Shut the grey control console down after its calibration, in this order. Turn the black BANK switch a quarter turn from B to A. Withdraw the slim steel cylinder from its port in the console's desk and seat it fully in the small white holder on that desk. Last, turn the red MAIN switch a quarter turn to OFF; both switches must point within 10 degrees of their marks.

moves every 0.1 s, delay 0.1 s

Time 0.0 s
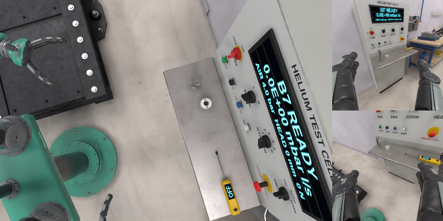C585 R466712182553550568576507435126t500425646i512574647m488574647e374651117 L404711308596507475474513404126t500575645i512426647m488426647e290673299

hold
R504499506501501500500t500506500i500494500m500494500
R511499515503502500500t500512500i500489500m500489500
R520498525505504500500i500489500m500489500
R527497534506506500500t500510499i500490499m500490499
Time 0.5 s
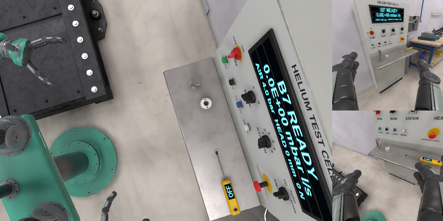C585 R469711186555548569575509434115t500433646i512566647m488566647e376652117 L404711308596507475474513404126t500575645i512426647m488426647e290673299

R532497540507507499500t500507500i500489500m500489500
R534497543508508499500t500506500i500489500m500489500
R534496543509509499500t500505500i500488500m500488500
R534495543509509499500t500506500i500489500m500489500
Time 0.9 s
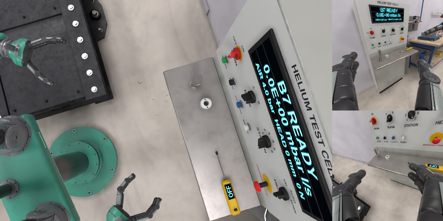C585 R482710203560541568569517429093t500442646i512553647m488553647e394655117 L404711308596507475474513404126t500575645i512426647m488426647e290673299

R534496543508508498500t500507500i500489500m500489500
R534496544508508498500t500508500i500488500m500488500
R533497544509509499500t500509500i500488500m500488500e551531521
R533498543509509499500t500509500i500488500m500488500e547525531
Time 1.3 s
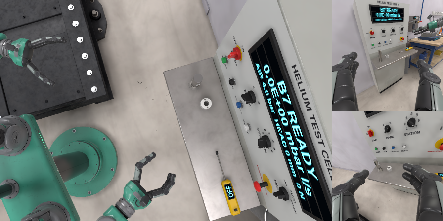C585 R496708222567533567562525425072t500450646i512540647m488540647e415663123 L404711308596507475474513404126t500575645i512426647m488426647e290673299

R534497543509509499500t500509500i500494500m500494500e540517539
R534496543509509498500t500509500i500495500m500495500e535513544
R533497544509509498500t500511500i500496500m500496500e532512548
R534496543509509498500t500511500
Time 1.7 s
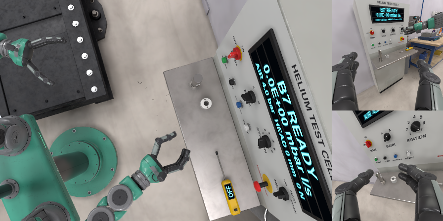C585 R511706240574526562553534422053t500461646i512531647m488531647e432669139 L404711308596507475474513404126t500575645i512426647m488426647e290673299

R534497543509509499500t500508498i500492498m500492498e526514552
R537497541511511499500t500502500i500499500m500499500e523514555
R536497539512512498500t500505499i500497499m500497499e518513558
R536499536514513498500t500501501i500502501m500502501e515516560
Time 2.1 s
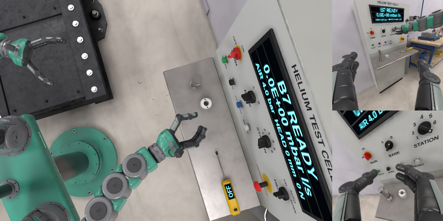C585 R526704257581518556544545422039t500469645i512526646m488526646e443672161 L404711308596507475474513404126t500575645i512426647m488426647e290673299

R534498529515514498500e511519555
R530500522515514498500e507516552
R527499514515514498500i500501500m500501500e503513548
R524501511514513499500e502515544
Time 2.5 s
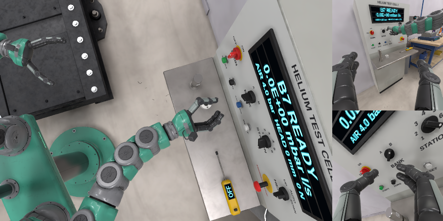C585 R539704268590507543531560426039t500471646i512527647m488527647e447678184 L404711308596507475474513404126t500575645i512426647m488426647e290673299

R519500508512511499500
R514500505508509499500
R508500502505506499500
hold
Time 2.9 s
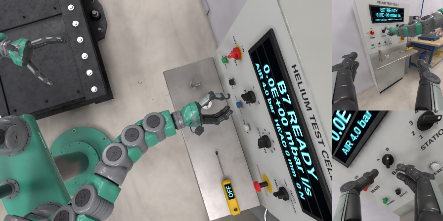C585 R547704271595501531521570432040t500471646i512528647m488528647e447683198 L404711308596507475474513404126t500575645i512426647m488426647e290673299

hold
hold
R512500503t500504500i500497500m500497500
R523500506500501500500t500506500i500495500m500495500
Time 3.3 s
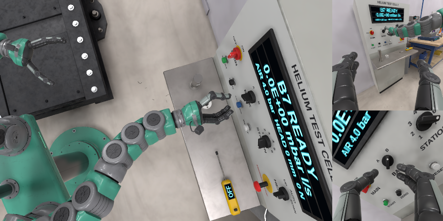C585 R547704271596500530521571432040t500471646i512528647m488528647e447684200 L404711308596507475474513404126t500575645i512426647m488426647e290673299

R526501507i500495500m500495500
R523501507t500506500i500495500m500495500
R521500506t500506500i500495500m500495500
R518500505t500506500i500495500m500495500
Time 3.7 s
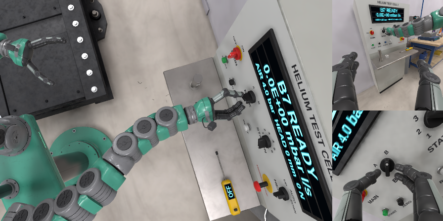C585 R558704274596501529520571432027t500478646i512522647m488522647e449687209 L404711308596507475474513404126t500575645i512426647m488426647e290673299

R510500504t500506500i500495500m500495500
Rt500506500i500495500m500495500
Rt500506500i500495500m500495500
Rt500506500i500495500m500495500
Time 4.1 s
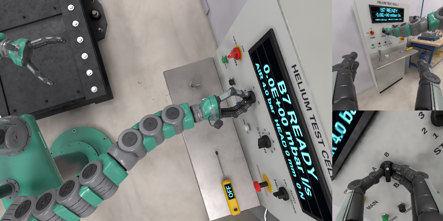C585 R562703275596500529520571432014t500485646i512517647m488517647e450689213 L404711308596507475474513404126t500575645i512426647m488426647e290673299

Rt500506500i500495500m500495500
Rt500500499i500495500m500495500
Rt500502499i500499500m500499500
R501501500493500498500t500514494i500491496m500491496
R501500500482500495500t500525487i500484492m500484492
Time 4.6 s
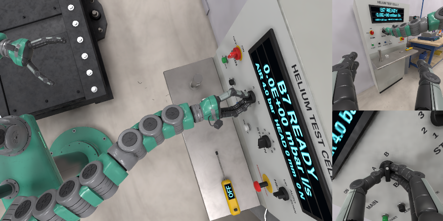C585 R562704275596500529520571432008t500487646i512512647m488512647e450689213 L404711308596507475474513404126t500575645i512426647m488426647e290673299

R501500500469500491500t500530482i500478489m500479489
R500500500458500488500m500480490
R500500499450500486500i500478489
R500500499446500485500t500528483
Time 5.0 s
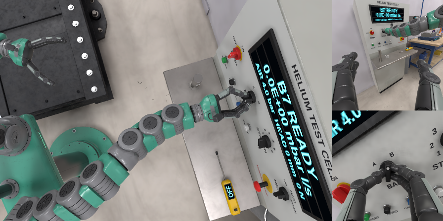C585 R562704276596500529527535410005t500490645i512512646m488511646e451686213 L404711308596507475474513404126t500575645i512426647m488426647e290673299

R500500499446500485500
R500500500448500485500
R500500500454500487500
R500499500464500490500
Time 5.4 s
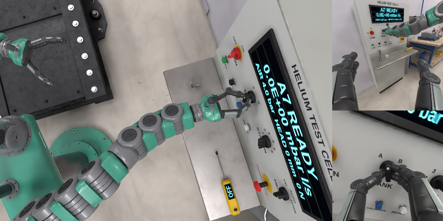C585 R562704276596499528525457413004t500490645i512512646m488511646e451682216 L404711308596507475474513404126t500575645i512426647m488426647e290673299

R500499500477499494500
R500499500490499498500
hold
hold
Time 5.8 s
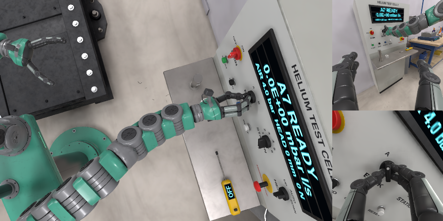C585 R562704276596500529519427435004t500490645i512512646m488511646e451680217 L404711308596507475474513404126t500575645i512426647m488426647e290673299

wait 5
R499499500t500515493i500488495m500489496
Rt500501500i500499500m500499500
R499499500t500499500i500501500m500501500
R497499500t500499500i500502500m500502500
R488499497t500499499i500502499m500502499
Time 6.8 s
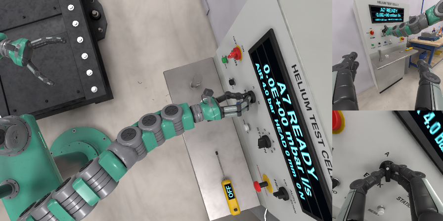C585 R562704275596500529520427434009t500487646i512513647m488513647e451680216 L404711308596507475474513404126t500575645i512426647m488426647e290673299

R478500494500498501500t500499499i500503500m500503500
R473502492500493504500t500491499i500508500m500508500
R472504492501488507500t500485500i500513501m500514501
R471508493501485511500t500482500i500517500m500518500
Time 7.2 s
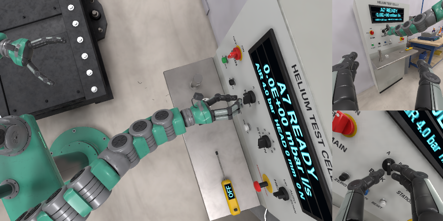C585 R552704273594502535526428436018t500482645i512518646m488517646e447675211 L404711308596507474474513404126t500575645i512426647m488426647e290673299

R472513497501485514500t500481500i500519500m500519500
R473517501502487516500t500486500m500514500
R476522505502490518500
R479525508502492520500
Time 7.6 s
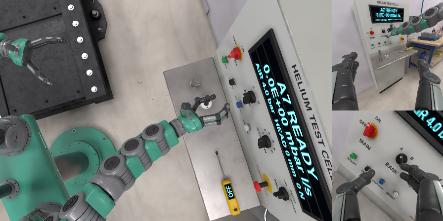C585 R540710273583518552550437441058t500462645i512537647m488537647e445669195 L404711308596507474474513404126t500575645i512426647m488426647e290673299

R483528510502494520500
R485530513502496520500
R486531515501498521500
R488532515501498521500
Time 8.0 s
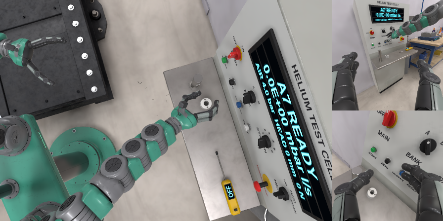C585 R533722277572538558570455444062t500460645i512539647m488539647e444666195 L404711308596507475474513404126t500575645i512426647m488426647e290673299

R488534515501498520500
R488535515502499520500
R488533515502499520500
R489531514501499520500
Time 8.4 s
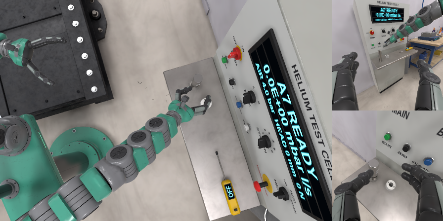C585 R527736284558556560580478444062t500460645i512539647m488539647e443667207 L404711308596507475474513404126t500575645i512426647m488426647e290673299

R490530513501499518500
R492525510501499514500
R495515507501499510500
R498507503501499506500
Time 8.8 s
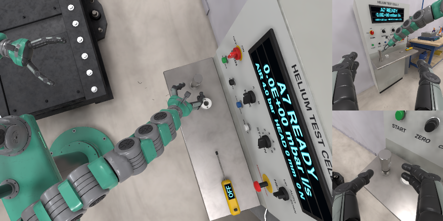C585 R522747289543567560583497444062t500460645i512539647m488539647e446673213 L404711308596507475474513404126t500575645i512426647m488426647e290673299

hold
hold
hold
hold
hold
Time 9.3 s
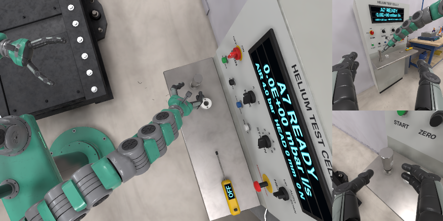C585 R522749289540568561584500445062t500460645i512539647m488539647e448674213 L404711308596507474474513404126t500575645i512426647m488426647e290673299

R500501500
R500502500
hold
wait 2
R504507506t500505500i500495500m500495500
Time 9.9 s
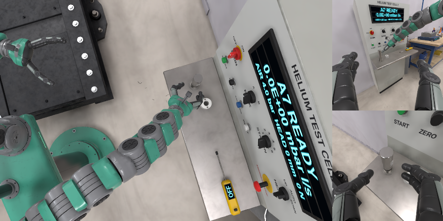C585 R522749289540568561584500445062t500460645i512539647m488539647e448674213 L404711308596507475474513404126t500575645i512426647m488426647e290673299

R508514512
R510519516t500505500i500495500m500495500
R510518517i500498500m500498500
R510516516t500507499i500495499m500495499
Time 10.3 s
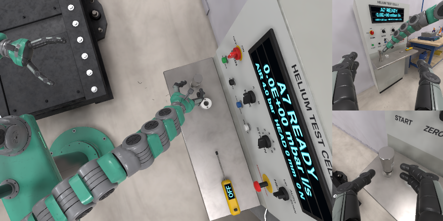C585 R524754294540569561584500445053t500464645i512535647m488535647e451679216 L404711308596507475474513404126t500575645i512426647m488426647e290673299

R509516514t500502500i500498500m500498500
R508514512t500506499i500495499m500495499
R507509511t500503500i500497500m500496500
R505505506t500504500i500496500m500495500
